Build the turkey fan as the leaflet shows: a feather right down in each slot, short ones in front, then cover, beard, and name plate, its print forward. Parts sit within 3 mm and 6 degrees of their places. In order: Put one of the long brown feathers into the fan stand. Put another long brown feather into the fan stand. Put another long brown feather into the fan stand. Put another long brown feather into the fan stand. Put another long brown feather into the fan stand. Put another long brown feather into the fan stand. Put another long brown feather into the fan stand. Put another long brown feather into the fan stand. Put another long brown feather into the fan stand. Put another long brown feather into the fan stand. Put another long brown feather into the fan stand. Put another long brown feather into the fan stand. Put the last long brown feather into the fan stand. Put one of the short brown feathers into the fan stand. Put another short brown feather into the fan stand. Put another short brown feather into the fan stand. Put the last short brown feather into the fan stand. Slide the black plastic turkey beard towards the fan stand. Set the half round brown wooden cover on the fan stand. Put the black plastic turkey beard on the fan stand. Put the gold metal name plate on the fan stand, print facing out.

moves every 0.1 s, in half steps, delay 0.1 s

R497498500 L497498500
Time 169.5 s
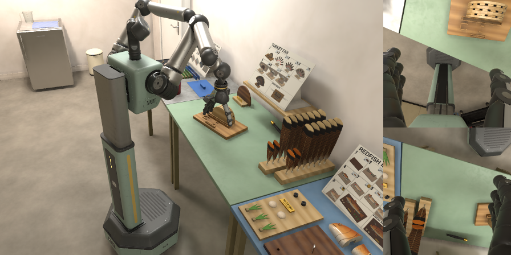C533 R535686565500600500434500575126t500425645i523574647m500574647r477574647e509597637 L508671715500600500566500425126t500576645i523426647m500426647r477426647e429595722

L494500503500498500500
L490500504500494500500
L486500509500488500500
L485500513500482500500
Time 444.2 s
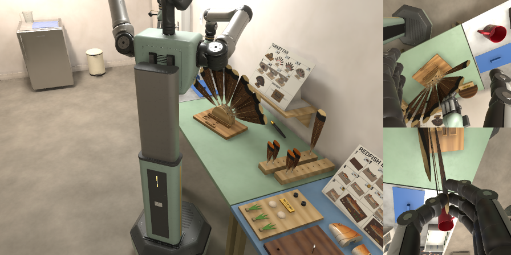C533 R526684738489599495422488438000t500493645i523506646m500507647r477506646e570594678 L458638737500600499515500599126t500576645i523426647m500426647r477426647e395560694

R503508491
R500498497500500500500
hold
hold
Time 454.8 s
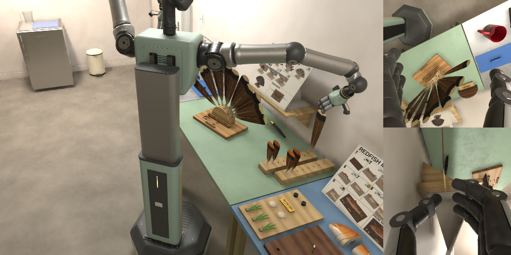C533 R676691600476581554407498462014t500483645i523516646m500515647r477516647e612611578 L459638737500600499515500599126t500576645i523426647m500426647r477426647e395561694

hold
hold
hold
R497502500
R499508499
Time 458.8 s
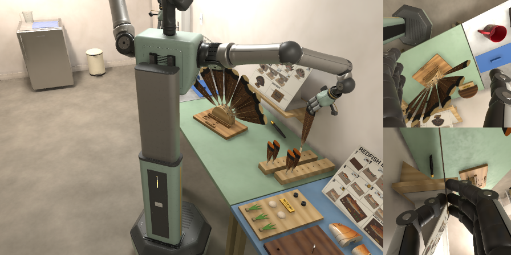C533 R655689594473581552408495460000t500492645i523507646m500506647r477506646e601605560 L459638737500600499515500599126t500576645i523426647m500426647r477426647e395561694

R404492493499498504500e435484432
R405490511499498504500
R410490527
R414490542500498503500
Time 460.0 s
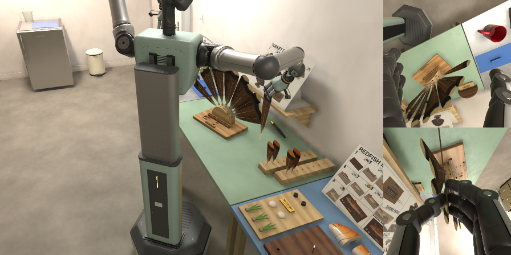C533 R604681620467581548411491455000t500492645i523507646m500506647r477506646e574610532 L459638737500600500515500599126t500576645i523426647m500426647r477426647e396560695

R436474569499492499500
R437474570499492499500
R439476569499492499500
R437476570499492499500
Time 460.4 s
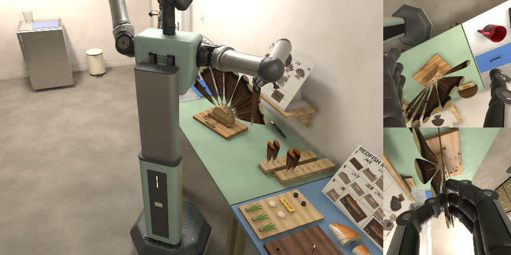C533 R590676638466583544414492449000t500492645i523507646m500506647r477506646e582614537 L459638737500600500515500599126t500576645i523426647m500426647r477426647e396560695

R437476573497490500500e564516551
R437476573499490501500
R437476570500492500500
R443478562499494499500
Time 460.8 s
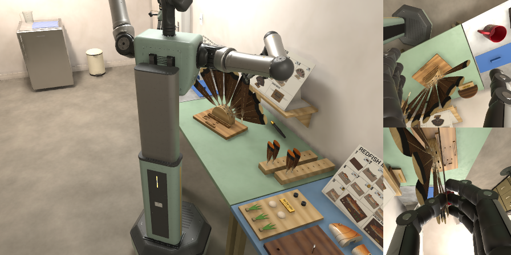C533 R578672652463584541417491444000t500492645i523507646m500506647r477506646e593616546 L459638737500600500515500599126t500576645i523426647m500426647r477426647e396561694

R448482556499494499500e566528581
R454484550500494500500e564550587
R461484543500494500500e551542583
R467486534499494499500
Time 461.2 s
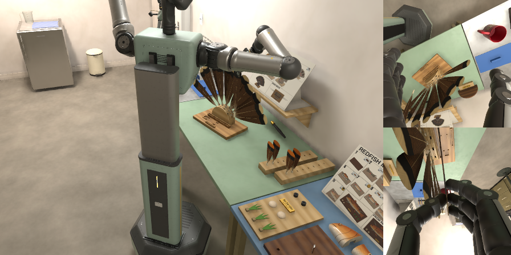C533 R568668664462584538420491441000t500492645i523507646m500506647r477506646e606622562 L459638737500600500515500599126t500576645i523426647m500426647r477426647e396560695

R468486530
R462484536500496500500
R455482546499494499500
R453482552499492499500
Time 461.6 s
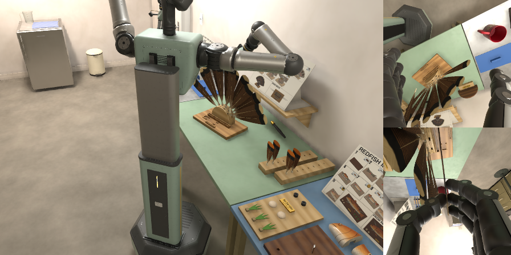C533 R560665673462585535422491438000t500492645i523507646m500506647r477506646e615623582 L459637737500600500515500599126t500576645i523426647m500426647r477426647e396561694

R457484550499494499500
R462486542499496499500e511482575
R469488532500496500500
R476488522
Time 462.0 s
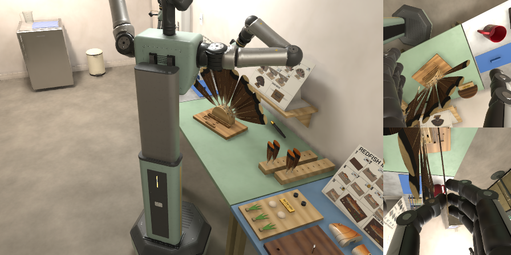C533 R552662683461586533425490435000t500492645i523507646m500506647r477506646e618620598 L459638737500600499515501599126t500576645i523426647m500426647r477426647e396561694

R482492510500498500500
R489494506
hold
hold
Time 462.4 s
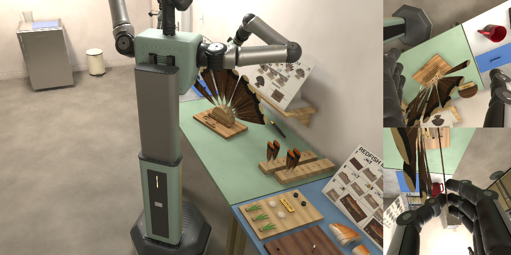C533 R550661685460586532425490434000t500492645i523507646m500506647r477506646e618619602 L459638737500600500515500599126t500576645i523426647m500426647r477426647e395561694

hold
hold
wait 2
R497498497
R497498497
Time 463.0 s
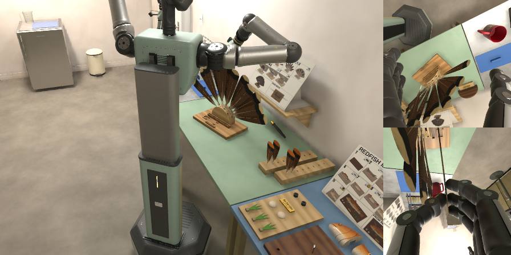C533 R550661685460586532425490434000t500492645i523507646m500506647r477506646e618619602 L459638737500600500515500599126t500576645i523426647m500426647r477426647e396561694

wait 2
B502501504
R497498497 B508506516
B517512533
B525518548
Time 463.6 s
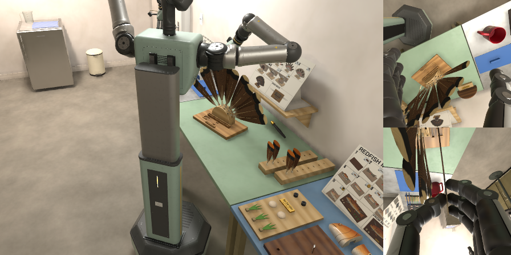C533 R549661687459586532427490433000t500492645i523507646m500506647r477506646e617619607 L456637737500600500513500599126t500576645i523426647m500426647r477426647e393561694

Rt500510495i500497499m500492497r500496499 B530523559
B532525563
B530524560
B526520552
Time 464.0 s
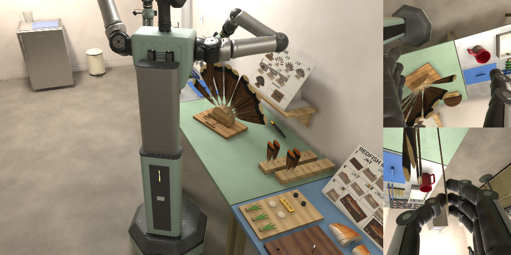C533 R525661719455586523441490420000t500492644i523507646m500506647r477506646e607619656 L424638751501600499494501600126t500576645i523426647m500426647r477426647e369561694

B518513536
B509506518
hold
hold
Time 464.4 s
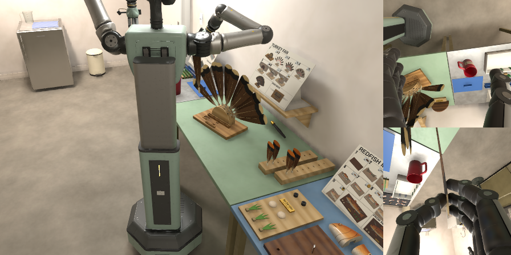C533 R510661731453586519448490415000t500492644i523507646m500506647r477506646e601619670 L408638753501600500485501599126t500576645i523426647m500426647r477426647e361561692

hold
hold
hold
hold
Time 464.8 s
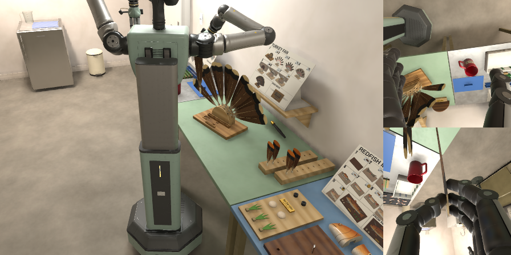C533 R513661729452586519448490415000t500492644i523507646m500506647r477506646e602619670 L411637752500600500485500599126t500576645i523426647m500426647r477426647e362561693

hold
hold
hold
R501502499499500499500 L501498496
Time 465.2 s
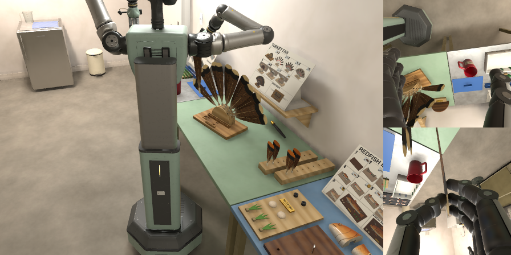C533 R512661730453586519448490415000t500492644i523507646m500506647r477506646e601619671 L409638753500600500485501599126t500576645i523426647m500426647r477426647e362561693

R497506506497502497500
R493510510496502496500
R490514510494504492500
R490516510493504490500
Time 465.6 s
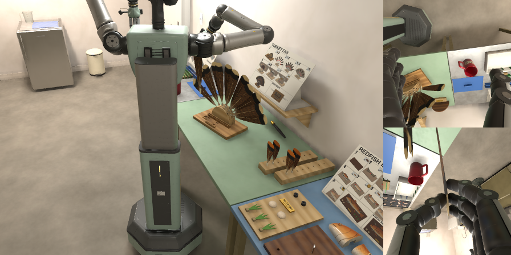C533 R512662731454587518447490416000t500492644i523507646m500506647r477506646e601619673 L410638752500600500485500599126t500576645i523426647m500426647r477426647e362561693

R490518513491506489500
R489524517488506486500e474478558
R488528521487508485500e467468563
R485532527486508483500e460466567
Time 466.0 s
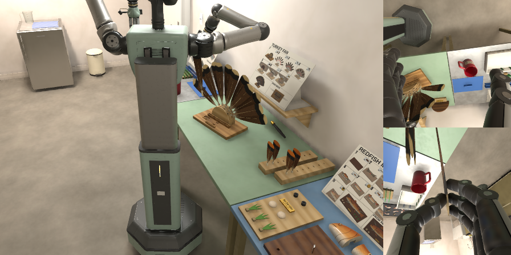C533 R510668735464592512442488419000t500492644i523507646m500506647r477506646e595614687 L410638752500600500485500599126t500576645i523426647m500426647r477426647e362561693

R483536529484508482500e454466570
R485536530484510482500e447468569
R485534530484510482500e443466567
R485536527484510479500e437466565
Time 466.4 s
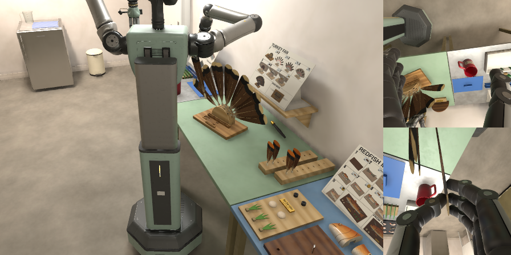C533 R508675741475597504436486424000t500492644i523507646m500506647r477506646e587608698 L410638753500600500485500599126t500576645i523426647m500426647r477426647e362561693

R486536528484510479500e432468562
R486536528484510482500e429472559
R485536530484508482500e423472556
R486538528484508482500e416476555
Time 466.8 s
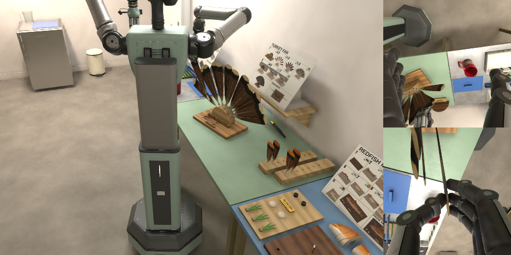C533 R505683748489599492429487431000t500492644i523507646m500506647r477506646e573602712 L410638752500600500485500599126t500576645i523426647m500426647r477426647e362561693

R486538528484510482500e412482551
R489538528486510480500e409486548
R492540526486508483500e412494542
R500540523488504486500e423500534
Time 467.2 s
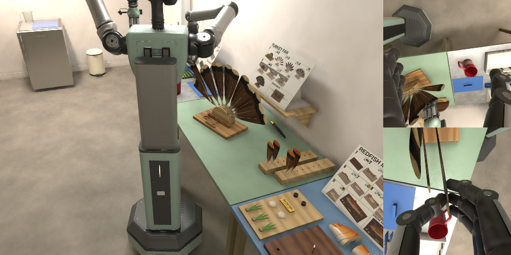C533 R503692754502598480423489438000t500492644i523507646m500506647r477506646e554597722 L409638753500600500485500599126t500576645i523426647m500426647r477426647e362561693

R509544520491502489500e434506525
R514540514493502493500e449508518
R516534510494502494500
R516530507496500496500
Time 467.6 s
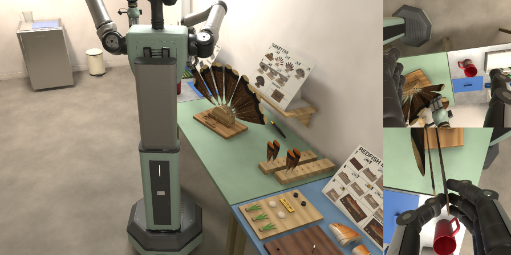C533 R504702759510595472420490440000t500492644i523507647m500506647r477506646e540598728 L409638753500600500485500599126t500576645i523426647m500426647r477426647e362561693

R514528505497500497500
R510520504499500499500
R507514501499500499500
hold
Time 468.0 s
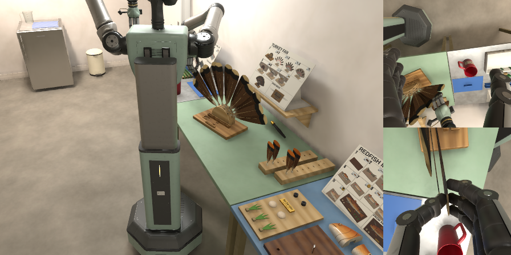C533 R507708761512594469420490441000t500492644i523507647m500506647r477506647e537602730 L409638753500600500485500599126t500576645i523426647m500426647r477426647e362561693

R501500499
hold
hold
hold
hold
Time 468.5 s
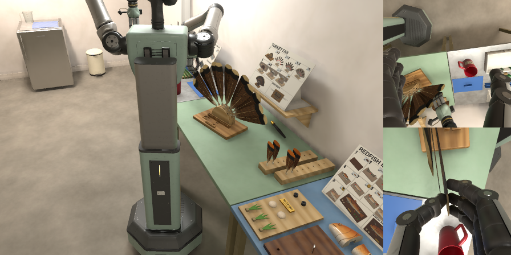C533 R507708761512594468420491441000t500492644i523507647m500506647r477506647e537602731 L409638753500600500485500599126t500576645i523426647m500426647r477426647e362561693

hold
R503500497
hold
hold
R500498497
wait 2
R501500493t500509496m500491496r500495498
R501500490
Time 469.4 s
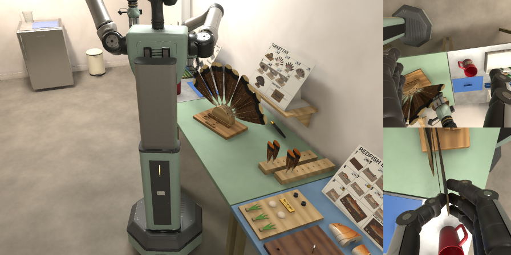C533 R508709761512594468420491441000t500492644i523507647m500506647r477506647e537603731 L409638752500600500485500599126t500576645i523426647m500426647r477426647e362561693

R501500490501500501500
R501500490
hold
hold
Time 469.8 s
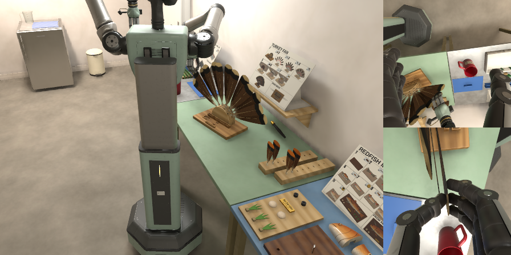C533 R508709760512594469420490441000t500492644i523507647m500506647r477506646e539602730 L409638752500600500485500599126t500576645i523426647m500426647r477426647e362561693

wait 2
R501500499
hold
R504502496
R506504491
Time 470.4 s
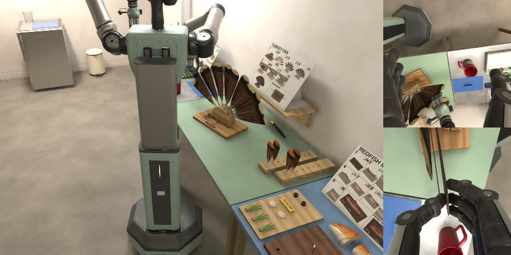C533 R508709760512594469420490441000t500492644i523507647m500506647r477506646e539603730 L409638753500600500485500599126t500576645i523426647m500426647r477426647e362561693

R506504491
R506504491
R504504490
R504504490
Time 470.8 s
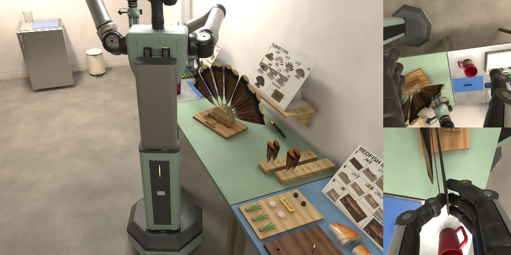C533 R509710759512594469420490441000t500492644i523507647m500506647r477506646e540603730 L409638752500600500485500599126t500576645i523426647m500426647r477426647e362561693

R506504491
R507504493
R506504491
R506504491
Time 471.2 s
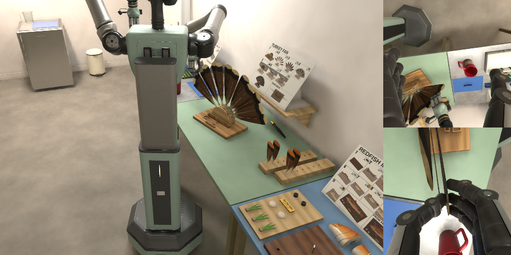C533 R510712758512594469420490441000t500492644i523507647m500506647r477506646e541604730 L409638752500600500485500599126t500576645i523426647m500426647r477426647e362561693

R506502491
R506502491
R506504491
R506504491
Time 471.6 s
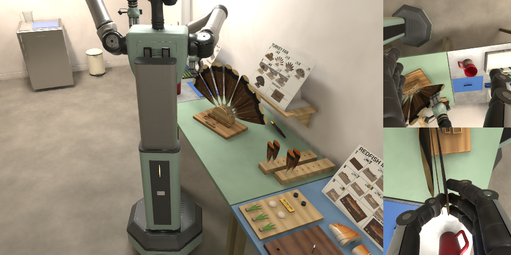C533 R511713756512594469420490441000t500492644i523507647m500506647r477506646e543604729 L409638752500600500485500599126t500576645i523426647m500426647r477426647e362561693

R506504491
R506504491
R506504491
R506504491
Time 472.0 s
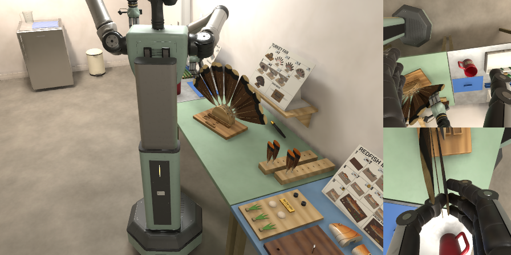C533 R512714755512594469420490441000t500492644i523507647m500506647r477506646e544604729 L409638753500600500485500599126t500576645i523426647m500426647r477426647e362561693

R500498497
hold
hold
hold
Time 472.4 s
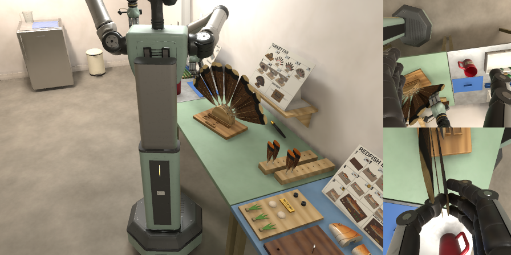C533 R512714755512594469420490441000t500492644i523507647m500506647r477506646e544604729 L409638752500600500485500599126t500576645i523426647m500426647r477426647e362561693

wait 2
Rt500507497i500497499m500492497r500496498
Rt500503499i500499500m500497499r500498500
Rt500499500i500501500m500501500r500501500
hold
Rt500499500i500501500r500501500
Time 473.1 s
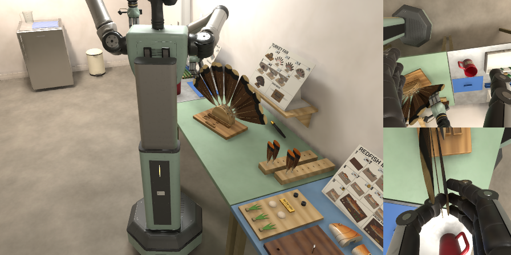C533 R512714755512594469420490441000t500491645i523508647m500507647r477507647e544604729 L409638753500600500485500599126t500576645i523426647m500426647r477426647e362561693

Ri500501500m500501500r500501500
Rt500498500i500502500m500502500r500502500
Rt500493500i500506500m500508500r500507500
Rt500492500i500506500r500508500
Rt500494500i500505500
hold
